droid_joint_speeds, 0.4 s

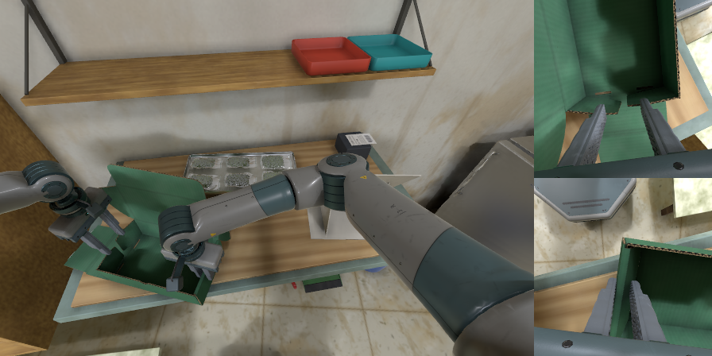R joints 71 -7 -101 101 -114 87 -56, 397 170 889, 7 1 -100, 23 97 2, 21. L joints 74 75 -95 114 78 -71 -61, 477 447 923, 2 -4 -100, -97 22 -3, 51. Torso joints 813. Base. Head 0 46. Camera 134 2 1540, 69 0 -72, 0 -100 0

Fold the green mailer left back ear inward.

[-0.01, -0.01, -0.02, -0.02, 0.01, 0.01, 0.00, 0.92, 0.00, 0.00, 0.00, 0.00, 0.00, 0.00, 0.00, 0.59, 0.000, 0.000, 0.000, 0.000, 0.00, 0.00]
